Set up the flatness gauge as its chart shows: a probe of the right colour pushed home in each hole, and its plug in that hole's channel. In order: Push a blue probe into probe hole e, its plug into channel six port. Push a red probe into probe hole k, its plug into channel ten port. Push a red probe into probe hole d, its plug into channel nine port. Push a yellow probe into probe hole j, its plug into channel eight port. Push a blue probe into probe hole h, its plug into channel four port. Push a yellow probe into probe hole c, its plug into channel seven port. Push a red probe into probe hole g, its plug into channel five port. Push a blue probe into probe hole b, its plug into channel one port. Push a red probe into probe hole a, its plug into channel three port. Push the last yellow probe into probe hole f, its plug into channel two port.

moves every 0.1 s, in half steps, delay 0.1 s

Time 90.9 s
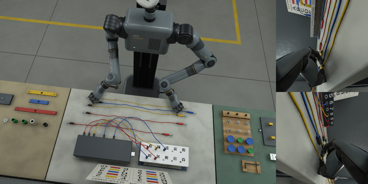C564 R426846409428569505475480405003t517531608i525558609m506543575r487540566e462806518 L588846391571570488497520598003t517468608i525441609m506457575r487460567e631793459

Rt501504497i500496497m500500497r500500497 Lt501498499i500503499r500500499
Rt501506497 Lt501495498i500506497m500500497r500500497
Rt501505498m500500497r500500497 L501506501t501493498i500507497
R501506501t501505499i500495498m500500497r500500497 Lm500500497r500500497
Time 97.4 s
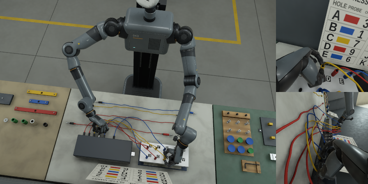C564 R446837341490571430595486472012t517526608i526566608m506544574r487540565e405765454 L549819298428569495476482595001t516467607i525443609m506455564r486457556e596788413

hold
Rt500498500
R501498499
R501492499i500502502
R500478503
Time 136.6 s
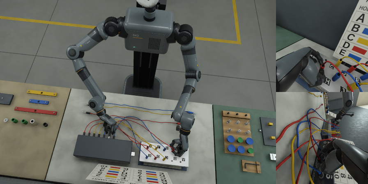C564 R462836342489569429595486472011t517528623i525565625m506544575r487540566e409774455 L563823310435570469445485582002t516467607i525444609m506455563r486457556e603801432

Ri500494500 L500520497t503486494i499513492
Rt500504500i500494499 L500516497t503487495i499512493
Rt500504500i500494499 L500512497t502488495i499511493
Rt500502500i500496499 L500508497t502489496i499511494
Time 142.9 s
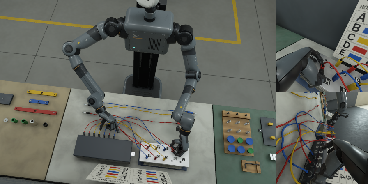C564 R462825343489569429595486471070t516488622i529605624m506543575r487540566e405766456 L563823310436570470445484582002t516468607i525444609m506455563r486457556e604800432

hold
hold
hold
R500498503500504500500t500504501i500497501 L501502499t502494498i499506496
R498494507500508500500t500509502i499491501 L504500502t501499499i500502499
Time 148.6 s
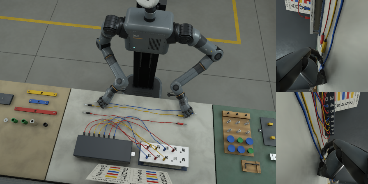C564 R442847400428569503478480405006t517530607i525562609m506544575r487540566e446808504 L604846383569570481507519598007t517470607i525438609m506456575r487460566e639783465

L500504500t500499500i499505500
R500504500t500502500i500495500 Lt500498500i500505500
Rt500503500i500500501 Lt500497500i500505500
R500506500t500500499i500499499 Lt500501500i500501500
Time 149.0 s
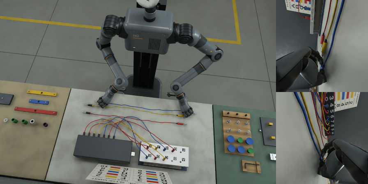C564 R442846400428569502478480405003t517531607i525558609m506544575r487540566e446808503 L604846382569569481507520598003t517468608i525442609m506456575r487460566e639784465

Rt501502499i500497498m500500498r500500498 L501506501t501498499i500502498m500500499r500500499
Rt501504498i500494497m500500497r500500497 Lt501496498i500505497m500500497r500500497
Lt501495497
Rt501505498m500500497r500500497 Lt501494498i500506498m500500497r500500497
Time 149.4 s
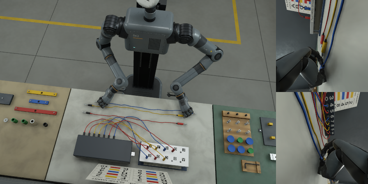C564 R442847400428569502478480405002t517532607i525557608m506544573r487540564e446808503 L604847382569569481507520598002t517468607i525442608m506456573r487460565e639784465

Ri500494498m500500497r500500497 Lm500500497r500500497
Rm500500497 Lm500500497
Rm500500497r500500497 Lm500500497r500500497
Rm500500497 Lm500500497r500500497
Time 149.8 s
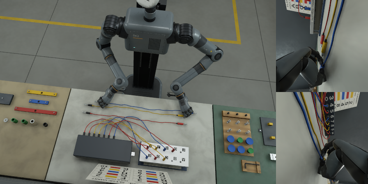C564 R442847400428569502478480405002t517532606i525557608m506544569r487540561e446808503 L604846382569569481507520598002t517467607i525442609m506456570r487460561e639784465

R501504501t501506498i500493497m500500497r500501497 L501504501t501494498i500507497m500500497
R501496501t501508497i499491496m500500497 L501498501t501492497i499509496m500500497r500499498
R503484497500498500500m500500497r500501498 L500488500m500500497r500499498
R510464488500490500500t501507498i499492496m500501498r500501498 L497470491501500504500i499510495
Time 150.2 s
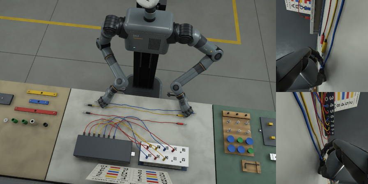C564 R442846400428569502478480405001t517533607i525557609m506544565r487541558e446808503 L604846382569570481507519598001t517467607i525443609m506456566r487459558e639783465

R521450475501480501500t502504499i500495497m500501498 L492456483501500510500t501494498i499507496m500499498r500499499
R540448458501466501500t502503499i500496498m500501499r500501499 L486448467501498516500t502497499i500505498r500499499
R553456443501456501500r500501500 L480448455502496523500
R559466434503450500500t501504499 L478450447502496528500e501494475
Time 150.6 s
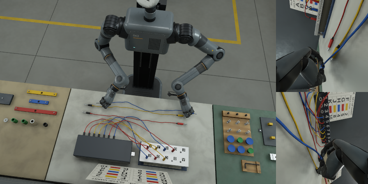C564 R449836393428569489496481402002t517532607i525557609m506545563r486542556e444808501 L602837377563576483504519598002t517467607i525443609m506455564r487458557e641781464

R562476432503448500500t501505498i499495497 L477456443502496531500m500500501e500496470
R562482432501446499500t501506498i499494496 L474458437502496534500
R563486433501446499500t502507498i500493496e459486448 L473462435502496534500
R563486433501446499500t502508497i499492495 L471462431501496537500t501495498i500505496
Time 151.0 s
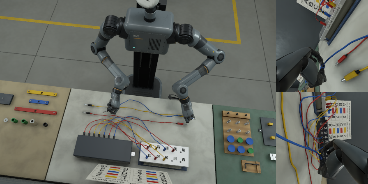C564 R462831377437569465533483407002t517532607i525557609m506545563r486543557e437807492 L595828365544589486497517598002t517468607i525443610m506455564r486458557e640781458

R562490432501446499500t502509497i499491495 L470464424503494541500t501494498i500506496m500500499
R562490432503446500500 L465466415504494545500t501493498i499507496
R563490433503446500500 L462466409504494548500t501492497i499508495
R559492434501448499500 L461466405502494550500t502491497i499509495e465512439
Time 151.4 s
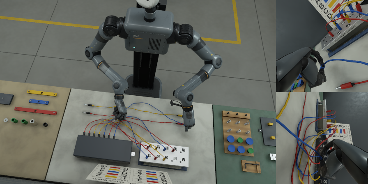C564 R474829364451569447562485423002t517533607i525557609m506545563r486543557e430803479 L588822351519598490489512599002t517467607i525443609m506455564r486458557e635785449

R556494440501452499500 L461468405502492552500e463508439
R550496445501456499500 L461472402502492552500
R544500451501460499500 L461476402502492552500
R538504456503466497500 L460480404502492552500
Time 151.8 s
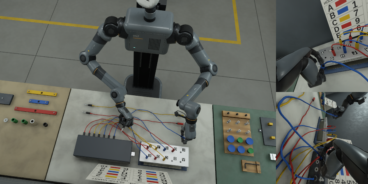C564 R488827349474570433587486452001t516533607i525557609m506545563r486543557e424795462 L577815327478597494480502598001t516467607i525443609m506455563r486458556e626787435

R531508460503470500500 L460484404502492552500
R522516468503478500500 L461492405502494550500
R515524475501484499500 L462500409503494547500
R510536485501488499500t502507497i499492495 L467512427501492540500
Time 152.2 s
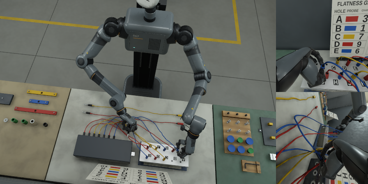C564 R494829341486571430594487468001t516533607i525557609m506545563r486543557e422787449 L568812309447585495477491597001t516467607i525443610m506455563r486458556e614786421

R505544490t502506498i499493496 L476522448500494530500
R502538496t501504499i499495498 L490522471499496517500
R501526501 L498518489
R500512503m500500501 L501512499t503493497r500499500
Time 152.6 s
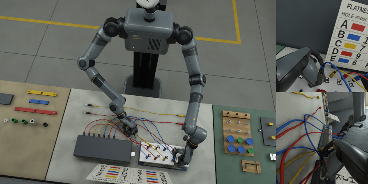C564 R495838338490571430595487473002t516533607i525557609m506545563r486543557e425788446 L562814297429570494477484596001t516467607i525443610m506455563r486458556e604784413

Lt502496498i499506496
Lt502497499i499505497
hold
hold
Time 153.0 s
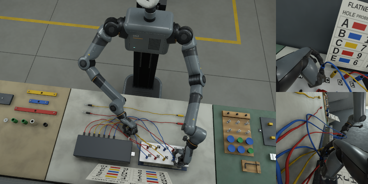C564 R495839339490571430595487473002t516533607i525556610m506545564r486543557e425788447 L562815297429570494476485596002t517467607i525443609m506455563r486457556e603784413

Lm500500501r500501501
L501500501
hold
L501500501
hold
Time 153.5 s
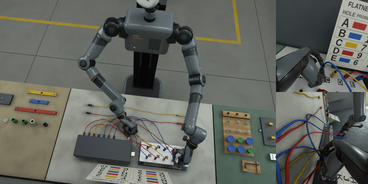C564 R495839339490571430595487473002t516533607i525556610m506545564r486543557e425788447 L562815297429570493476485596002t517468607i525443609m506455564r487458557e603785413

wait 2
R500498497 L500504497496498498500
R500496494499500499500 L500510497492498494500
R502496490 L499514499
R500498489 L500514500497500497500
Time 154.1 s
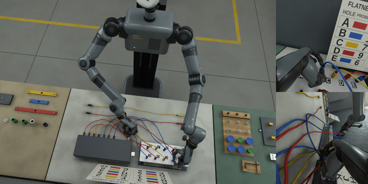C564 R495838338491571430595486473002t516533607i525556610m506545564r486543557e425788446 L562817296430571491475488596002t517468608i525443609m506455564r487458557e603785414

R500498489 L500512500
R497500491 L500510500
R499500496
hold
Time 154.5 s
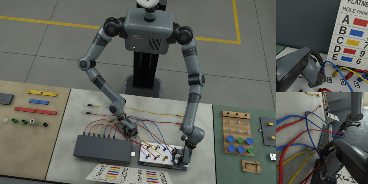C564 R495838336491571430595486473002t516533607i525556610m506545564r486543557e426788445 L562819296431572490475489596002t517468607i525443609m506455564r487458557e603786414

hold
R500500494497500500500t502507497i500492495r500499501 L500506500t501493498i499507496
R499500490494500500500t502511496i499489494 L500510500t502490496i499510494
R498500489493500501500i499489493 L500512500t502488495i499511493
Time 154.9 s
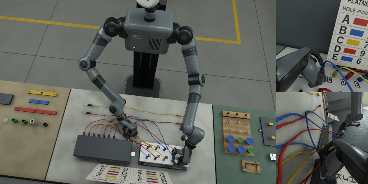C564 R495838335491570429595485474002t516533607i525556610m506545564r486542557e426788445 L562819296431572490475490596002t517468607i525443609m506455564r487458557e603786414

R498500486493500501500t502512495i499488493r500501500 L500512500t502486494i499513491m500500499r500500499
R499502484493500501500t503514494i499486491m500500499r500501499 L500514497t503484493i499515490
R498502483493500501500t504517492i499484489 L499516496t503482491i499517488
R499502487t504519491i499482488 L499512496t504480490i499519487r500499500
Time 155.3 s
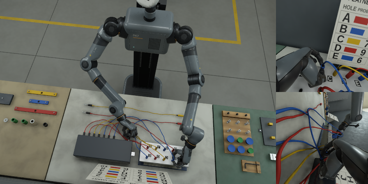C564 R495838333491566426595485474001t516533607i525556609m506545564r486543557e428790446 L562821296431572490475489596002t517467607i525443609m506455564r486458557e602786414

R499498490t504521489i498480486 L499510499t504478488i498520484
Rt505523488i499479484
R498500489 L500510497500500500500
hold
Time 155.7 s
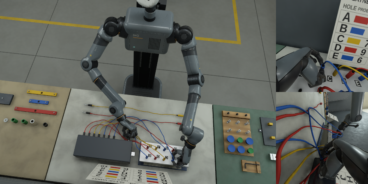C564 R495838333490565425595485475001t516533607i525556610m506545563r486543557e429791446 L562821296431572490475490596002t517467607i525443609m506455563r486457557e602786414

hold
hold
R499500487
R498500483 L499512496
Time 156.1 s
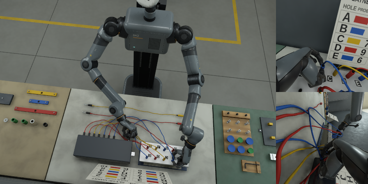C564 R495838333491565425595485475001t516533607i525556610m506545563r486543557e429791446 L562821296431572489475490596002t517467607i525443609m506455563r486457557e602787414

R498500480 L499516496
R498502477 L499518496
R497502476 L500520494
R497500473 L500524494
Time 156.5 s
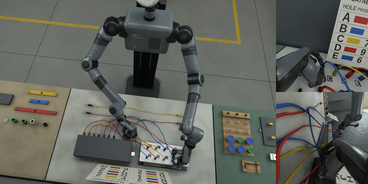C564 R495838332491565425595484475001t516533607i525556610m506545563r486543557e430791445 L562821297431572489475490596002t517467607i525443609m506455563r486457557e602787414

R498502474 L499528496
R497502473 L499530496
R497502470 L500532494
L500536494
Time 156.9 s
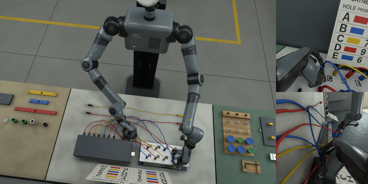C564 R495838331491565425595484475001t516533607i525556609m506545563r486543557e430790444 L562822297431571489475491596002t517467607i525443609m506455563r486457557e601786414

R498502472 L499534493
L499530496
R498500477
hold
Li498520486
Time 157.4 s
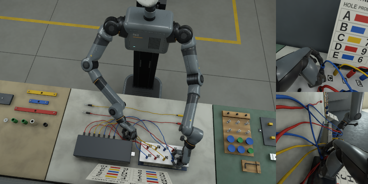C564 R494838330491565425595485475001t516533607i525556609m506545563r486543556e430790443 L562823296431571489475491596002t517467607i525443609m506455563r486457557e601787414

hold
Lt503483492i499516490
R501500483 L502522496t501494498i500506497
R499500487 L503512497t500501500i500499500
R500500492 L506494500504500502500t500502500
R500500497 L505468506503498506500t500503500i500498500
R500500500 L491440517503498509500t500503500i500498500
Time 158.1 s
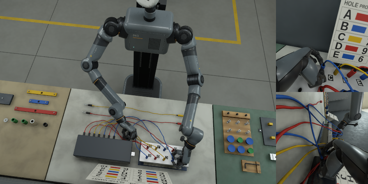C564 R494838330491565425595484475001t516533607i525556609m506545563r486543556e430791444 L562823296431572490475489596003t517468607i525442609m506455563r486457557e602787414

R501500504 L474428527505498514500t500506500i501493499m500500502r500501501e522504515
R501500507 L449426536508496520500i501492500m500501505r500501505
R503500506 L429430544509496524500t501503501i501493500m500502507
L413436551512496527500i500497500m500501508r500501505
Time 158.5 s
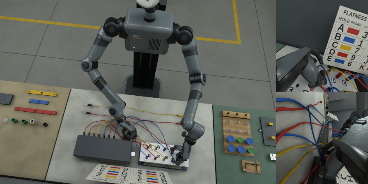C564 R494838331490565425595485474000t514534607i525556610m506545563r486543556e429791445 L557809302424565491474483595012t517473607i526436609m506455565r487458558e606788418

L406444555513494529500m500500506r500501505
L400456554512494530500
L400468554512496530500m500500502r500501503
Ri499478483 L396476556513496532500r500501502
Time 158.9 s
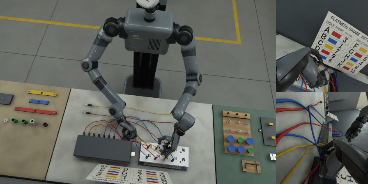C564 R494838331490565425595485474000t514534607i525556610m506545563r486543556e429791445 L536796313413549492474469592013t518474608i526433609m506456573r487459565e601795422

L392484557513494532500m500500501
L392492557512494530500
R501498504 L398496554512494530500e448530535
Rt507523487i498478483 L413500548510496526500e472518526
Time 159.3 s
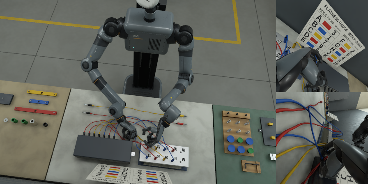C564 R494838331490565425595485474000t514534607i525556610m506545563r486543556e429791445 L513792325405529491479456587013t518474608i526433609m506456575r487460567e589802428

L434502537506496521500e497508514
L455504525505498514500e504504507
L474502516503498509500e503502503
L488500508501500504500
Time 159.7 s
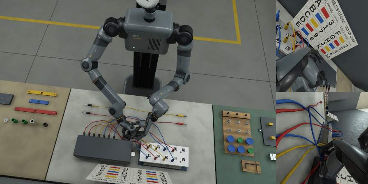C564 R494838331490565425595485474000t514534607i525556610m506545563r486543556e429791445 L498792333402514490484447583013t518474608i526433609m506456575r487460567e586805432

hold
hold
hold
Lt512495503i501491505m500500506r500500501
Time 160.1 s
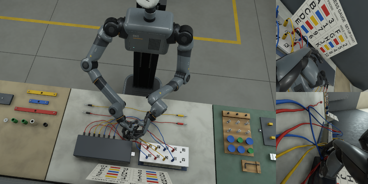C564 R494838331490565425595485474000t513534607i525556610m506545563r486543556e429791445 L497792334401512490485446583013t518474608i526433609m506456575r487460567e586805432

Lt535477501i503467509m500489531r500501515
Lt547458490i505443500m500446550r499474546
Lt538443474i506440487m500403529r494424547
Lt508441465i504460483m500402495r492402519
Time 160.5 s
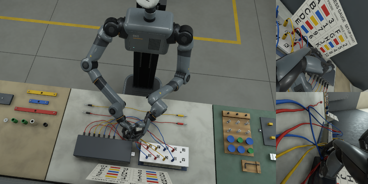C564 R494838331490565425595485474000t513534607i525556610m506545563r486543556e429791445 L497792334401512490485446583021t560448607i530390616m506430620r487453599e586805432

Lt493460474r492418485
Lt489481487i501492492
Lt493494497i501494494m500494494
Lt496497498
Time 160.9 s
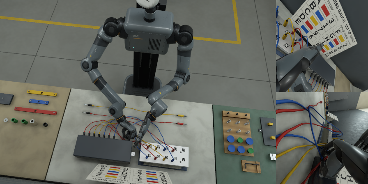C564 R494838331490565425595485474000t513534607i525556610m506545563r486543556e429791445 L497792334401512490485446583029t561399576i533360599m506349603r478358599e586805432

L500504500500496500500i500498498
L500510497500490500500
L502522496500486500500t500500499e495506513
L502530496500486500500t499500500e502506511
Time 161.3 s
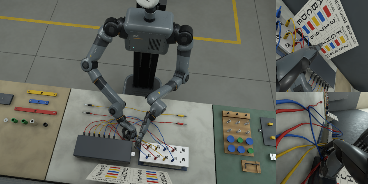C564 R494838331490565425595485474000t513534607i525556610m506545563r486543556e429791445 L497793334402512485481446582029t559397574i533357596m506347601r478356598e585806433

L503536497500488500500e501506513
L501538499500490500500e504504510
L500538500e513500505
L501540499500496500500e510502505
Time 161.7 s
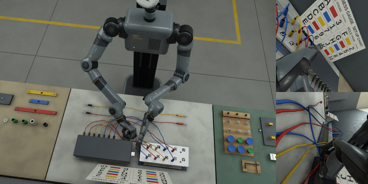C564 R494838331490565425595485474000t513534607i525556610m506545563r486543556e429791445 L497800333403512478474446581029t558397574i533357596m506347601r478356598e585807435

L501538499
L501538501
L500536503r500499499
L501532501
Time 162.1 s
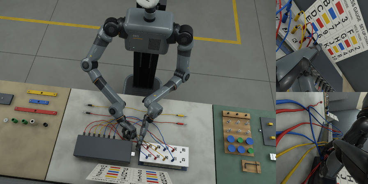C564 R494838331490565425595485474000t513534607i525556610m506545563r486543556e429791445 L497809332404512476473447580029t558397574i533357596m506347601r478356598e586807437

L500526500
L501522501
L501516501
L503514500
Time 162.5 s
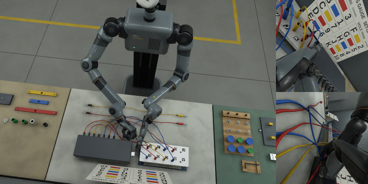C564 R494838331490565425595485474000t513534607i525556610m506545563r486543556e429791445 L497814332404512476473447581028t558397574i533357596m506348602r478356597e585808438

Lm500499499
hold
Lm500498498r500500499
hold
hold
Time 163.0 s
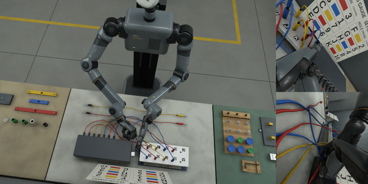C564 R494838331490565425595485474000t513534607i525556610m506545563r486543556e429791445 L496815332404513476473448581029t558397574i533357596m506347602r478356598e585808438

L501508501m500499498
L499508501r500500499
L496510501r500499499e499500499
L497512500m500499498e504498496
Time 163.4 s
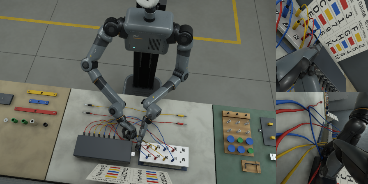C564 R494838331490565425595485474000t513534607i525556611m506545563r486543556e429791445 L496815332404513476473448581029t558397574i533357596m506347602r478357597e585808438

L500514500r500499500e509496495
L500516500r500499500e507496496
L501516501e504498499
L503514500
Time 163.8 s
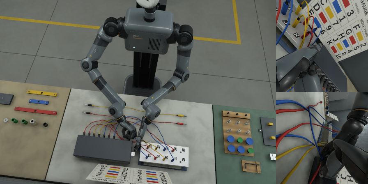C564 R494838331490565425595485474000t513534607i525556611m506545563r486543556e429791445 L495818332404513476473448581029t558397574i533357596m506348601r478355596e586808437

L503514500
L504514502m500498499
L504512502
hold
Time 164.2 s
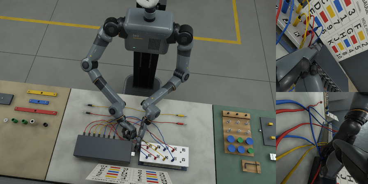C564 R494838331490565425595485474000t513534607i525556611m506545563r486543556e429791445 L495820332404513476473448581029t558397574i533357596m506346601r478355596e586808437

Lm500499499
Lm500501500r500500499
hold
L501506504m500500499r500501499
L503508506r500501500
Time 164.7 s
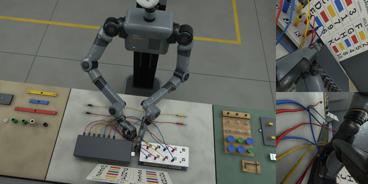C564 R494838331490565425595485474000t513534607i525556611m506545563r486543556e429791445 L495820332404513476473447581029t558397574i533357596m506348602r478356597e586808437

L504510507m500499499r500500501
L504510507m500499499
L504510507
L503510506
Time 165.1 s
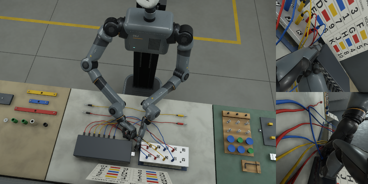C564 R494838331490565425595485474000t513534607i525556611m506545563r486543556e429791445 L495822334404513476473447580029t558397574i533357596m506347601r478355597e586808439

hold
L503504503
hold
L501500501
